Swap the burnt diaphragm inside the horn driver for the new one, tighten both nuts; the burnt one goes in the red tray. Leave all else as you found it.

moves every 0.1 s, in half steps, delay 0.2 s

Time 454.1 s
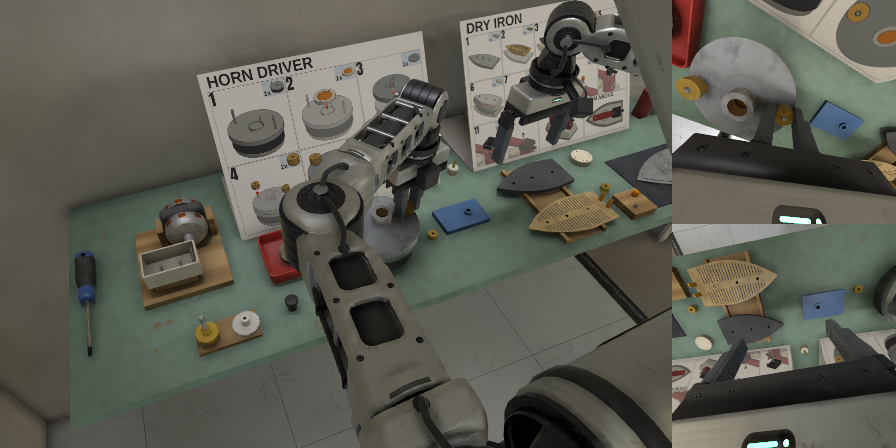C547 R583633414500600500409500457110e647585381 L531653396500600500582500558022e497593333

L502502499500520500500
L502502499500520500500
L502502499500520500500
L502502499500520500500
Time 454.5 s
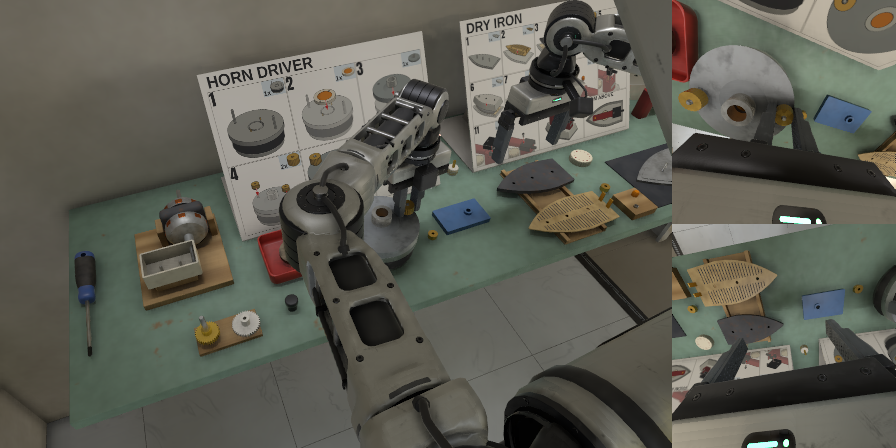C547 R583633414500600500409500458110e647585381 L531653396500600500589500545022e497593333

L502502499500520500500
L502502499500520500500
L502502499500520500500
L502502499500520500500
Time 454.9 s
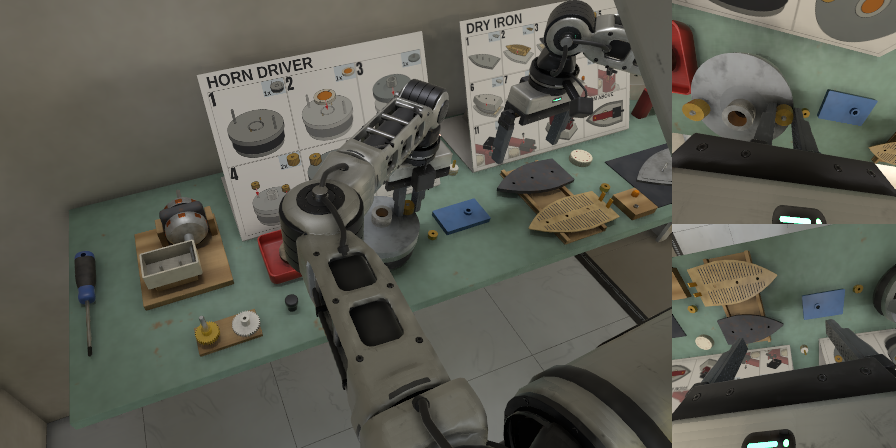C547 R583633414500600500409500458110e647585381 L531653396500600500594500533022e497593333

L502502499500520500500
L502502499500520500500
L502502499500522500500e501494502
L502502499500522500500
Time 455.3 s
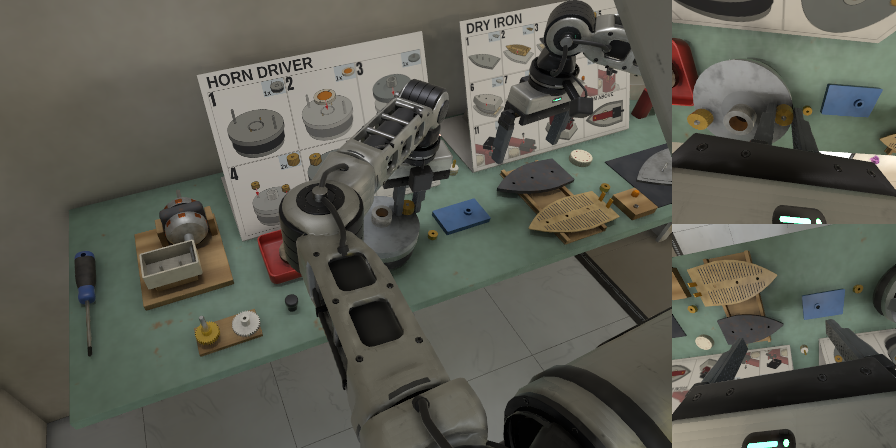C547 R583633414500600500409500458110e647585381 L531653396500600500598500521022e497594333

L500500500500492500500
hold
hold
hold
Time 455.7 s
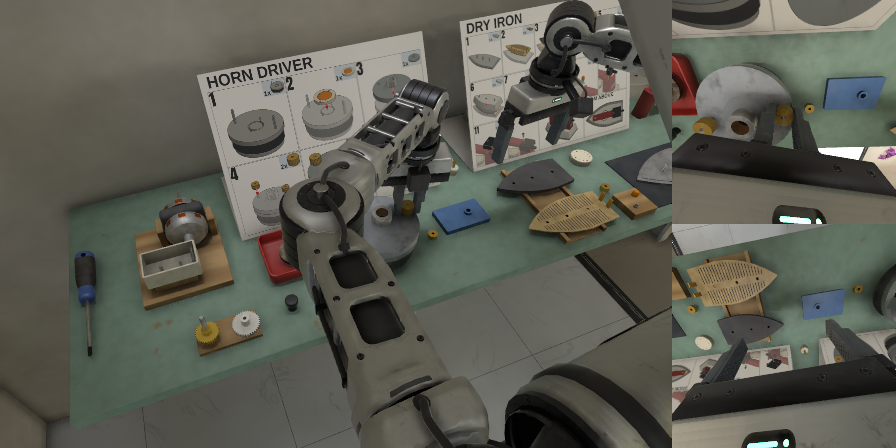C547 R583633414500600500409500457110e647585381 L531653396500600500599500513022e497593333

hold
L500500500500498500518
L500498500
L497488500
L497476500
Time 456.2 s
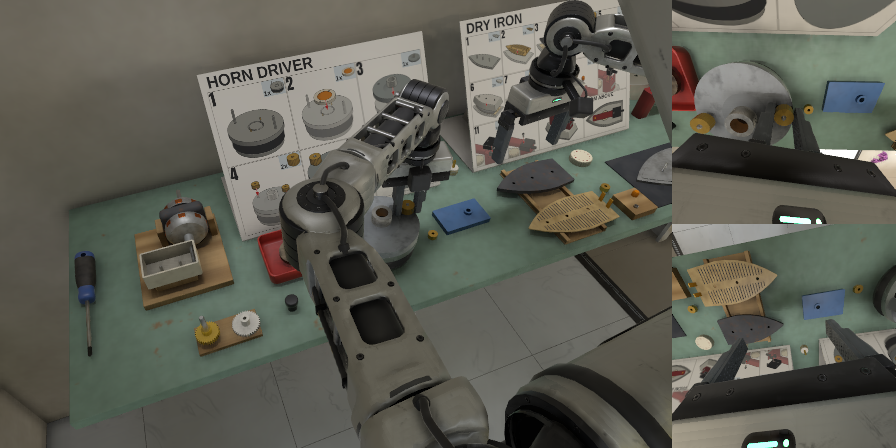C547 R583633414500600500409500458110e647585381 L532653396500600501599499516038e497593333

L500464500
L499456498500498500540
L492444493500498500540
L481438482500500500540
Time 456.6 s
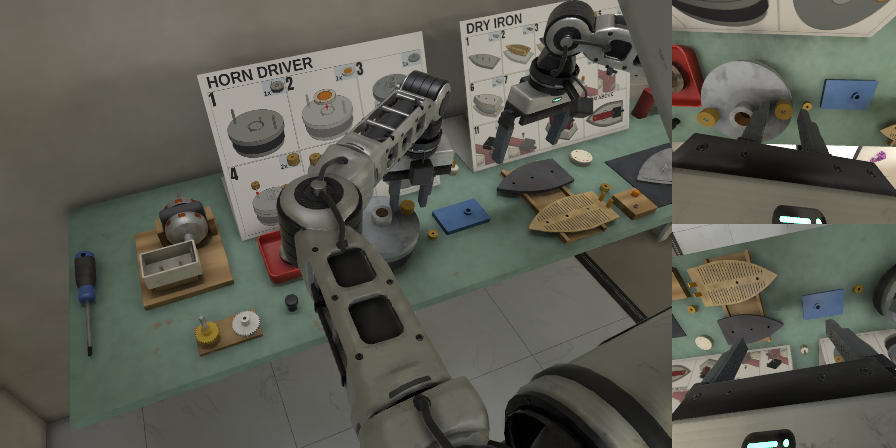C547 R583633414500600500409500458110e647585381 L531648396500600501599500517040e496591333

L461450459
L444468439
L433484428
L432490423
